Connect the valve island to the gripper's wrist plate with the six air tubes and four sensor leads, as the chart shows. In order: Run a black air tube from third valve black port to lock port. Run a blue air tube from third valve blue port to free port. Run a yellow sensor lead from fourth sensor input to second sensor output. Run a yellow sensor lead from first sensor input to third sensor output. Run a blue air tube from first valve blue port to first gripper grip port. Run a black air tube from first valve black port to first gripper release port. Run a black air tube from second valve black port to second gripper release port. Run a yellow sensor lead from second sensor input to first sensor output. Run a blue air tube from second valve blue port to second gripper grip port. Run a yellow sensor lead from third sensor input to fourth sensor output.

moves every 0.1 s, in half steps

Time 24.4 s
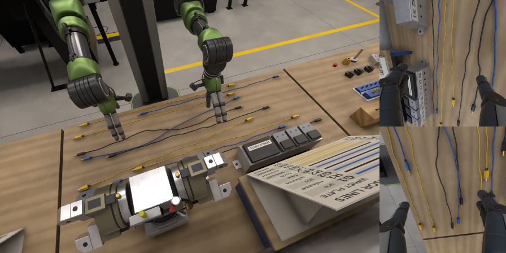C557 R431640351500600500527500404126t500425646i512574647m488574647e405554409 L524639361513588454476548585126t500575645i512426647m488426647e497580456

R497496508 L499498502
R497490508e500488496 L498492503
R497476508e501476498 L499478502e502474494
R496458507e499470502 L498460503e502458494
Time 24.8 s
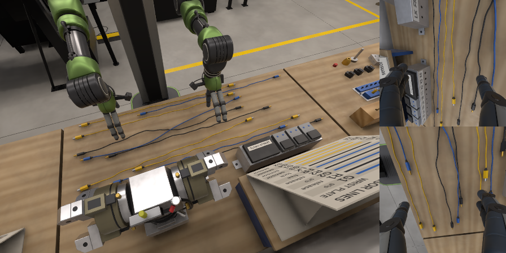C557 R431638350500600500527500404126t500425646i512574647m488574647e405552409 L524637361513588454476548585126t500575645i512426647m488426647e497579456

R495442508e499456502 L498446503e502448494
R496438509e499446497 L500440504e502442494
R496442509e501442498 L500444504e502440494
R496456509e503436492 L501458503e503446492
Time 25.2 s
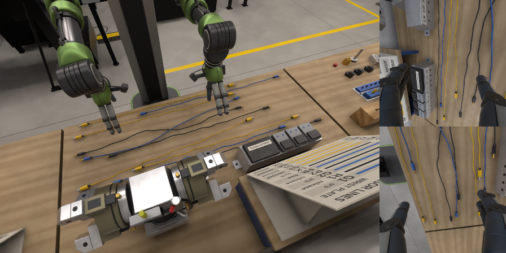C557 R431628351500600500527500404126t500425646i512574647m488574647e405545410 L524628361513588454476548585126t500575645i512426647m488426647e497570456

Re503454492 L499476502e502464494
hold
hold
hold
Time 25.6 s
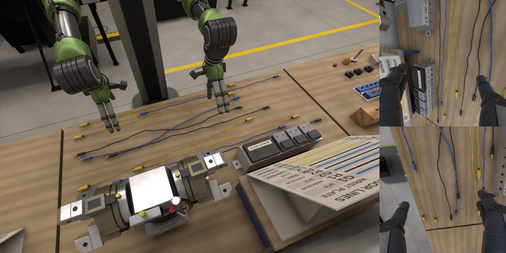C557 R431627351500600500527501404126t500425646i512574647m488574647e405540409 L524626361513588454476548585126t500575645i512426647m488426647e497566456

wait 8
R497494508
hold
hold
hold
hold
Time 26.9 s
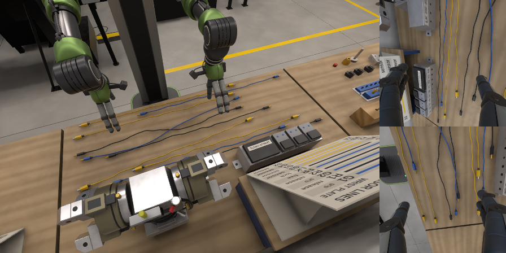C557 R431626351500600500527500404126t500425646i512574647m488574647e405540409 L524626361513588454476548585126t500575645i512426647m488426647e497566456

hold
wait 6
R482504498495500497500t500505500i500495500m500495500 L510502514t500495500i500505500m500505500
R464514489492500495500t500512500i500488500m500488500 L526508526t500488500i500512500m500512500
R438528481488500492500 L544516545501500498500t500488500i500512500m500512500
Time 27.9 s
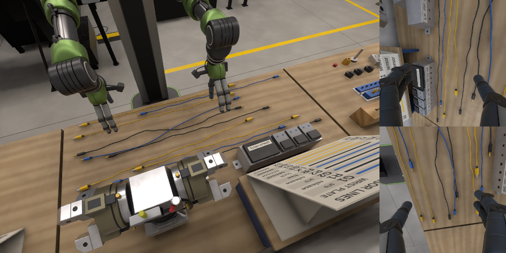C557 R428628349502600498527497404115t500433646i512565647m488565647e403543410 L527627363513588454476548585116t500567646i512434647m488434647e498567457

R414536478487500491500t500511499i500490499m500490499 L560520562500502496500t500489500i500511500m500511500
R386544481485500490500t500511499i500489499m500489499 L576524582t500489500i500511500m500511500
R364548489482500491500t500511500i500489500m500489500 L585528600502502497500t500489500i500511500m500511500
R350548503484500492500t500512500i500488500m500488500 L587530613504502498500t500489500i500511500m500511500
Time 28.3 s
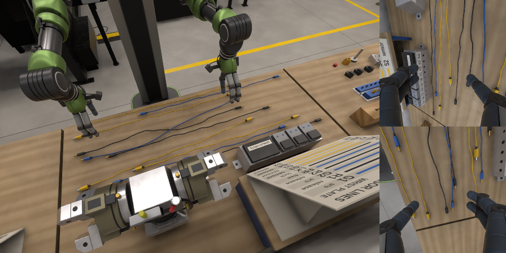C557 R408636345508599488526487404089t500446645i512553646m488553646e391556415 L540632378514588455478547585090t500554646i512447647m488447647e501574466

R346544517483500494500t500513497i500487497m500487497 L583528622505500496500t500489499i500511498m500511498
R346538532483498496500t500512493i500488493m500488493 L575526627505500496500t500489495i500511494m500511494
R348534544483498496500t500513487i500487487m500487487 L569524633505500496500t500489490i500512489m500512489
R351526558484498499500t500512487i500488487m500488487 L560524636505500496500t500487485i500513486m500513486
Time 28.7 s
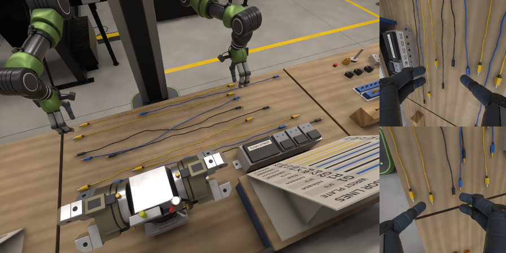C557 R381643350511597479527477407056t500463636i512536637m488536637e377571429 L553637400515589457479545587060t500540639i512463639m488463639e502581480

R356520571486500500500t500511491i500489491m500489491 L551522638507500497500t500488488i500511489m500511489
R364514586486500503500t500511496i500490496m500490496 L541518639507500497500t500489493i500511494m500511494
R371508597488500504500t500510499i500491499m500491499 L533514640508500498500t500490497i500510498m500510498
R380500608488500504500t500506499i500494499m500494499 L523512641507500500500t500494499i500505499m500505499
